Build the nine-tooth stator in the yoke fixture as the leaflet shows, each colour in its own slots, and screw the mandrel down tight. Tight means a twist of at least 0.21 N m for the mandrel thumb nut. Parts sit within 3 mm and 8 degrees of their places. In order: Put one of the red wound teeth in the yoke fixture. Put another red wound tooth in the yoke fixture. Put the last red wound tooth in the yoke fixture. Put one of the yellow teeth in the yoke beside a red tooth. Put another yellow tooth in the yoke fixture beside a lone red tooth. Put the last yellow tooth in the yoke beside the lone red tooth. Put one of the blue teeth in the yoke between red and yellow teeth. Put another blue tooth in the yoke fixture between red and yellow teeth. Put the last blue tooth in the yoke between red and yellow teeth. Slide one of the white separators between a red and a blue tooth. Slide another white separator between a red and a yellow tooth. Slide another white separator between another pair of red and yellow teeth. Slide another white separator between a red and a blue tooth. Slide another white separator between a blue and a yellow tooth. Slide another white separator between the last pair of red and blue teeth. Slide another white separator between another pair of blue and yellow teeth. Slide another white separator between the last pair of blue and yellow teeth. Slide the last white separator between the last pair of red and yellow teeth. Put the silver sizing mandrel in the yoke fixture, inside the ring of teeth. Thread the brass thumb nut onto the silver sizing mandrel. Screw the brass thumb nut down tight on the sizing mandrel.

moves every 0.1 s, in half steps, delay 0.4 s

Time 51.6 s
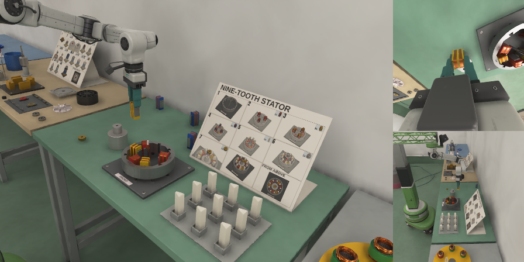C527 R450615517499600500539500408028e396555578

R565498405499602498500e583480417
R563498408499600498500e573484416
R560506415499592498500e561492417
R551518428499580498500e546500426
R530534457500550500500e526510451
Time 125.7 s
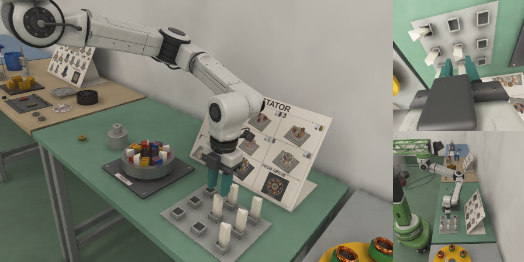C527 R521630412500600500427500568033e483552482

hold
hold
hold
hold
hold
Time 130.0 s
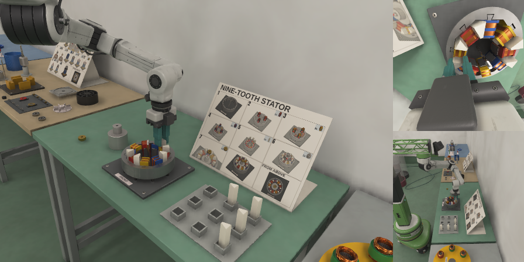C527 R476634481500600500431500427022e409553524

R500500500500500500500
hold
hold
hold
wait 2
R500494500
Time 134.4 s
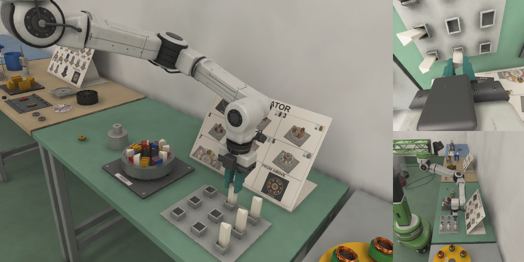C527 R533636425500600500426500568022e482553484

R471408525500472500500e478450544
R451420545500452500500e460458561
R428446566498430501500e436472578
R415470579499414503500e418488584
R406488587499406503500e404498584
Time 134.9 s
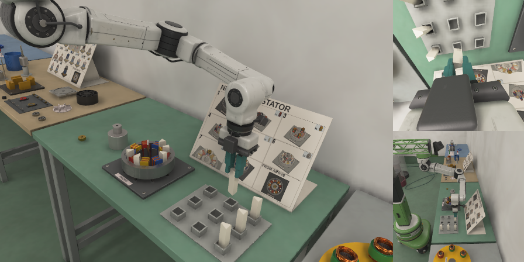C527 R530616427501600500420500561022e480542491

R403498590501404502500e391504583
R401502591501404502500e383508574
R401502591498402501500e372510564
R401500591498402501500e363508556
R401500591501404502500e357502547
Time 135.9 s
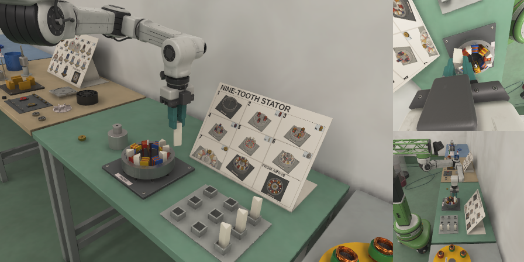C527 R485608469500600500438500422022e421540526

R484542515
R499530503501498502500
hold
hold
hold
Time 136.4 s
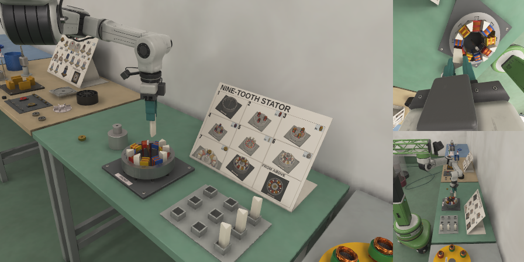C527 R467614485501600500495500400022e395545526

hold
R499504498
R499510498
R499520498
R500526500
R502538499
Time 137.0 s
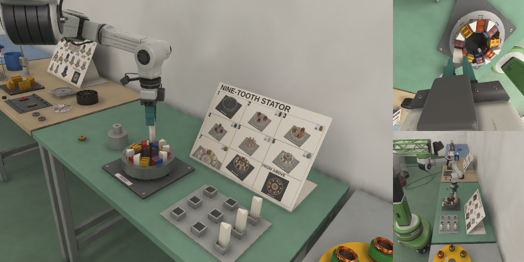C527 R467617485500600500495500400022e396546525

R499546498
R500550500
R500548500e501522494
R500538500
R500526500
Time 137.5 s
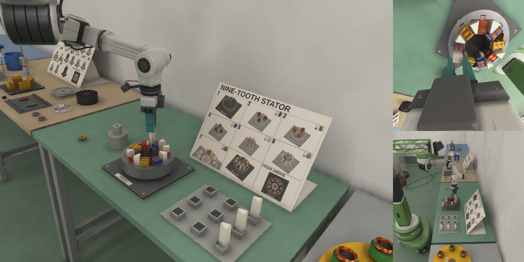C527 R467625485500600500495500400022e396551524

R499514498
hold
hold
hold
hold
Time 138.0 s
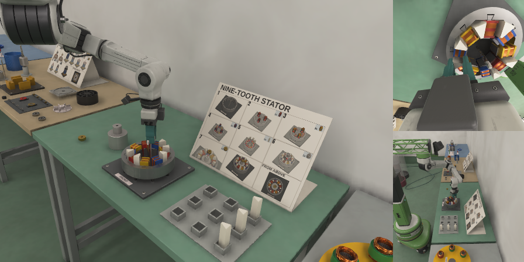C527 R467634485500600500495500400022e396555523

R500498500500500500515
R500498500500500500511
hold
R500500500
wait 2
R500496500
R500474500
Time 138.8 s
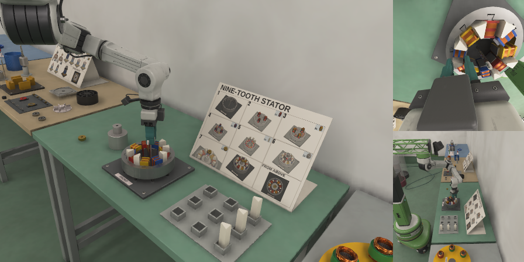C527 R467634485500600500495500400037e396555523

R502448496
R511430488500496500500
R527430476500492500500e538472512
R553452450500484500500e580494506
R577478428500476500500e617520495
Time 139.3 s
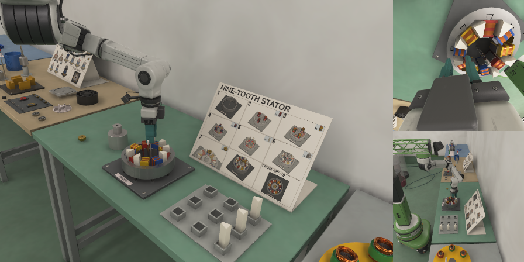C527 R467629485500600500495500400033e396553524

R590494415498472501500e635534481
R592498414500472500500e637534470
R593500411500470500500e633532459
R593500411500470500500e626526452
R594500413499472498500e619520441
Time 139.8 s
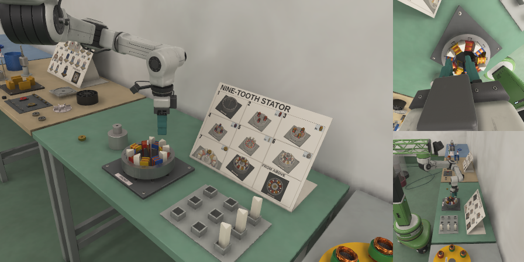C527 R482618471500600500511500401033e419553523

R592500414499472498500e612516434
R594500413502472499500e608512427
R594500413502470499500e602508422
R594500413499470498500e594502417
R595500414499472498500
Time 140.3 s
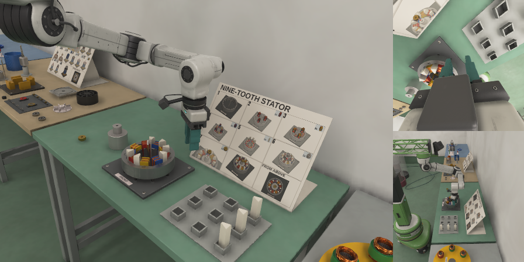C527 R507618448499600500537500407033e452560510

R595500414501472497500
R591502416501472497500
R584514423501474497500e560490408
R573528435501478497500
R548538460501486497500
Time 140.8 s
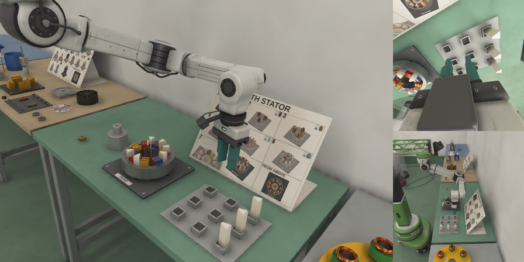C527 R532619425499600500560501420033e478560486

R522542486499494498500
R507528500
hold
hold
hold
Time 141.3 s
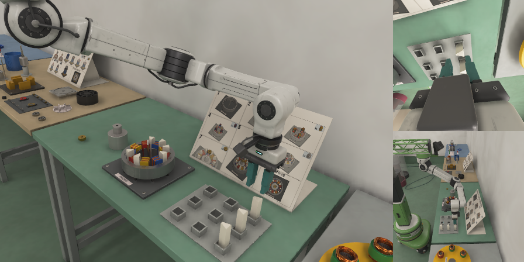C527 R547626411499600500573501431033e488561467

hold
hold
R501498502
hold
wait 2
R500518500
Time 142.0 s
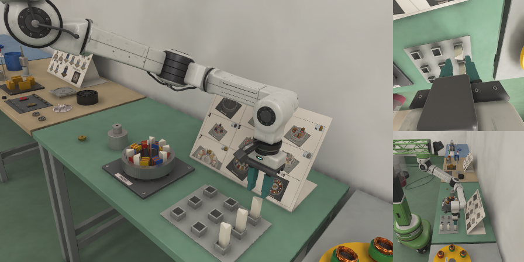C527 R547628411500600500573500431033e487562467

R500538500
R500542500
R498534501500498500467
R498520501
R500506500
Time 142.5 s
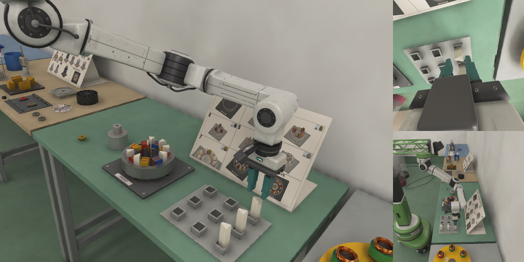C527 R547631411500600500573500431033e487564467

R501500497
hold
hold
hold
hold
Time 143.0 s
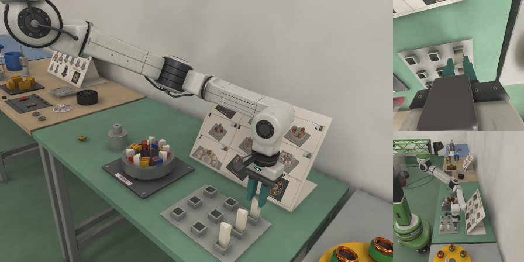C527 R547636411500600500573500432023e486566465

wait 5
R499472498e504482510
R499442498
R500416500
R498406501500502500500
R488400507500510500500e505452527
R475402516500520500500e498454539
R449418535500540500500e482464561
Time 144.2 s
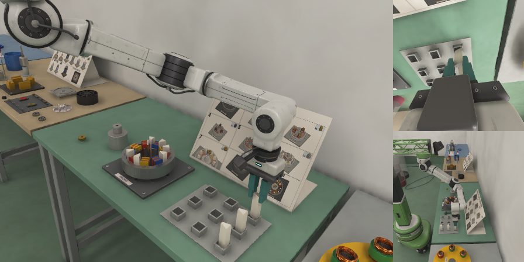C527 R547628411500600500573500432022e488561468

R423440551501560502500e465478579
R404466565501574502500e445490593
R394486569499584503500e434498594
R389496572499588503500e424500593
R388500573501588502500e418498587
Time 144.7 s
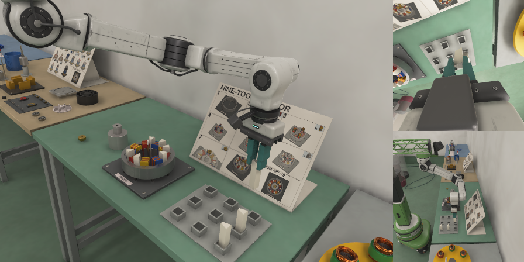C527 R539604416501600500557500418022e484551481

R387502576501588502500e408494586
R388500573501588502500e402488581
R388500573501588502500e393486574
R388500573501588502500e385482568
R388500573499588503500e372478564
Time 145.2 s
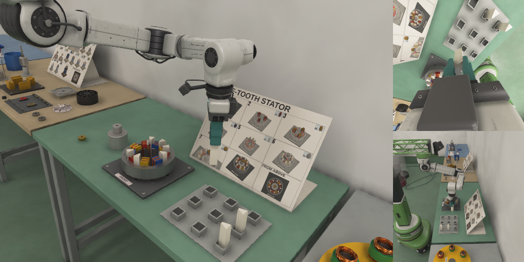C527 R511601434501600500484500401022e463550505

R388500573499588503500e361470557
R389500575501588502500
R389502572501588502500
R394504569500584500500
R403510564500576500500e330494496
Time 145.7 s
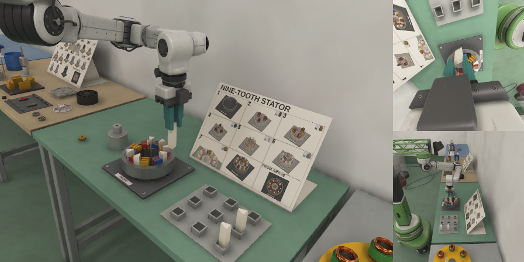C527 R482601454500600500418500443022e431545523

R430532546500556500500e371524482
R459558526501532502500
R485566510501514502500
R495556503
R500532500
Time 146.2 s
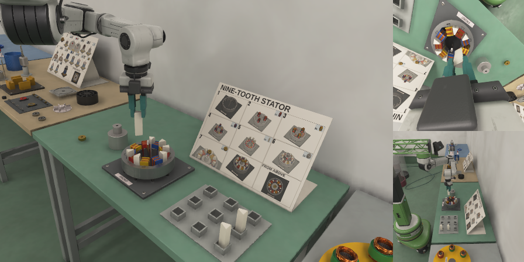C527 R455603471501600500401501513022e390542525

R500510500500500500500
R500500500
hold
hold
hold
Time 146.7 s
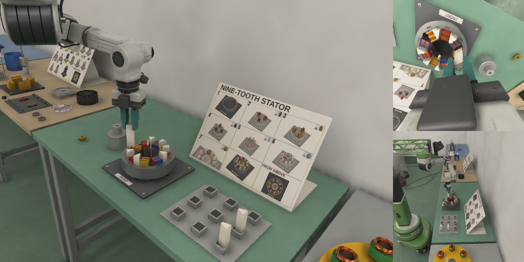C527 R451616473500600500403500522022e386548523

R500504500
R500512500
R502520499
R502526499
R499536498
R500546500
R500550500
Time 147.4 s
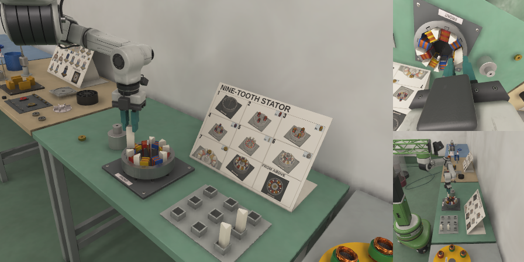C527 R451619474500600500403500522022e386549523

R500550500
R500538500
R500526500
R500512500
R500504500
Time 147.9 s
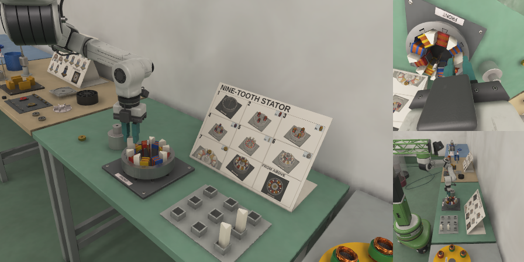C527 R451631473500600500403500523022e386555521

hold
hold
R500500500500500500514
R500500500500500500511
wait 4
R499484498
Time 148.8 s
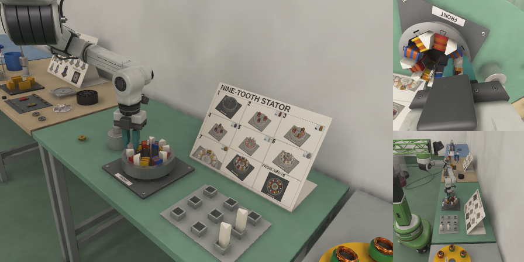C527 R451634474500600500403500522022e386557521

R499458498
R506436494500502500500
R517428478500504500500
R537442453500508500500
R561468424500512500500
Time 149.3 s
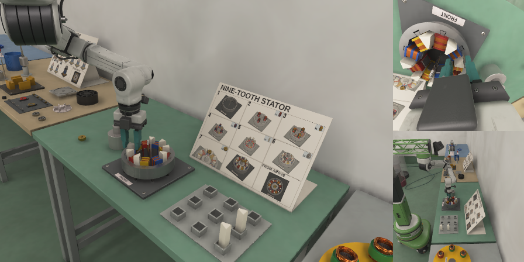C527 R451632473500600500403500522033e386555521

R577488404500516500500
R583498398500518500500
R581500397500518500500
R581500397500518500500
R581500397500518500500
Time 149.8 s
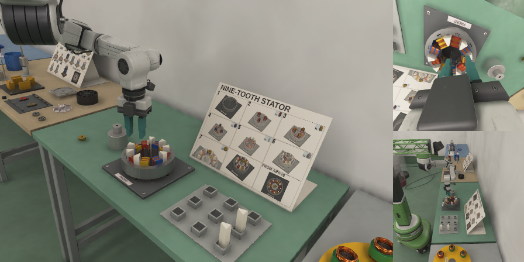C527 R461619462500600500404500529033e411557523

R583500396500518500500
R583500396499518498500
R583500398499518498500
R583500398499516498500
R583500398499518498500
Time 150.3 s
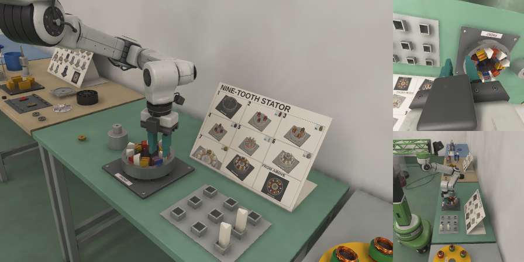C527 R483619435499600501411499545033e453564507

R583498398499518498500e582484401
R583498398499518498500e575478398
R581506404499516498500
R573522414499514498500
R557534436499512498500
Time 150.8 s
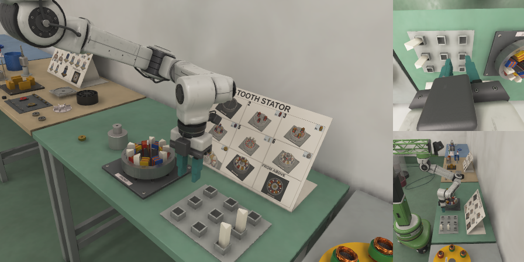C527 R505619408499600500419499559033e479563482

R531544466
R512538490
R504520500
hold
hold
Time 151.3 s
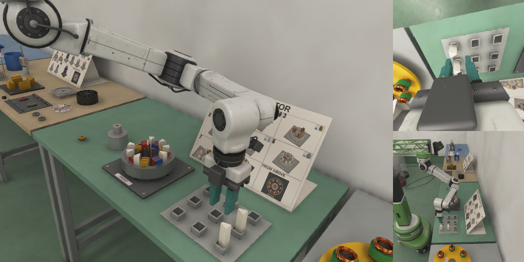C527 R522624386499600501427499568033e489563460

hold
hold
R501518502
R501536502
R500542500
R501532497499500498467
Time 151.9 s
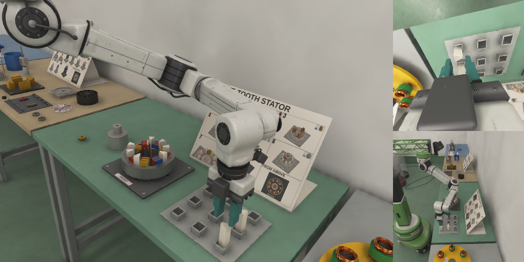C527 R523628385500600500427500568033e489564460

R500520500
Re501496502
hold
hold
hold
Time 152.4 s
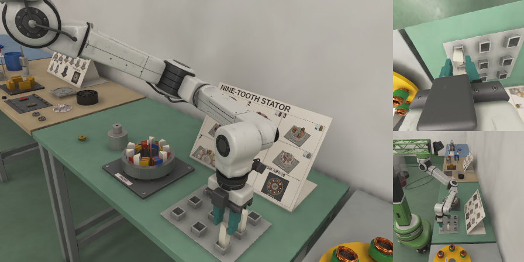C527 R523636385500600500427500568033e487568459

hold
hold
hold
R498472501
R498442501
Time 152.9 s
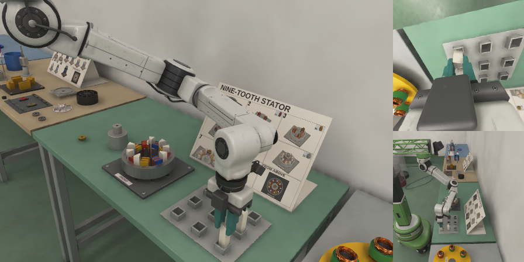C527 R523636385500600500427500568022e488567460

R498418504
R492408510501502502500
R479408530501506502500
R462418552501512502500e492462562
R444444576500516500500e474474583
R431470593500520500500e455490597
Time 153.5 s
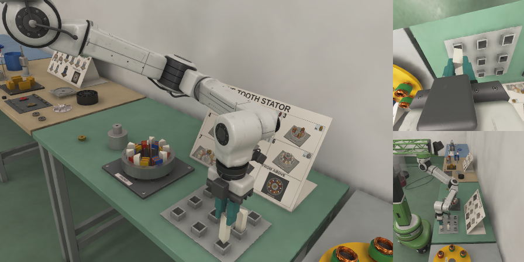C527 R523624386500600500427501569022e490561462

R423488603501522502500e438500605
R420498605501522502500e427502602
R420500605501522502500e417498602
R421502607501522502500e406496599
R421502607501522502500e395492597
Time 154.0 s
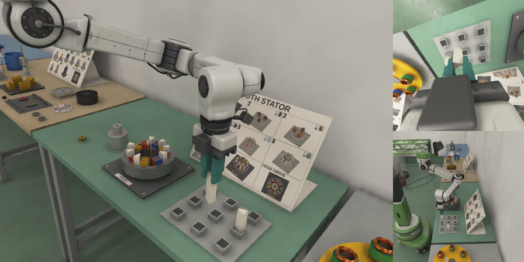C527 R510608404501600500437501578022e481556485

R421500607501524502500e385486591
R420500605501524502500e374480584
R423502603499522503500
R429512594499520503500
R440524578500516500500
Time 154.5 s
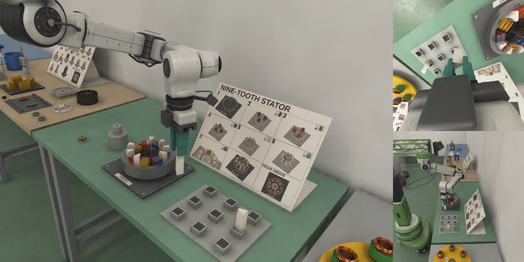C527 R489608431501600500454500589022e455554510

R463536547500510500500
R487540517
R501528502
R500510500
hold
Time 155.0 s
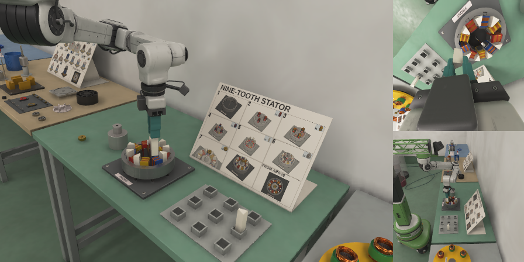C527 R470613456500600500471500596022e423551523

hold
hold
hold
R500504500
R502510499
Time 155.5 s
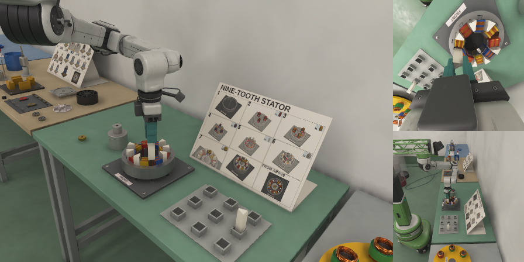C527 R470616456500600500471500596022e422553523

R502518499
R500526500
R500538500
R500546500
R500550500
R500548500
R499538498
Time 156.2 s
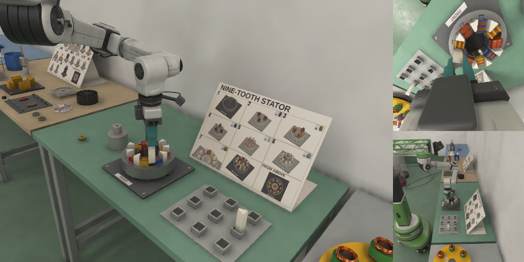C527 R470621456500600500471500596022e421556522

R499526498
R500514500
hold
hold
hold
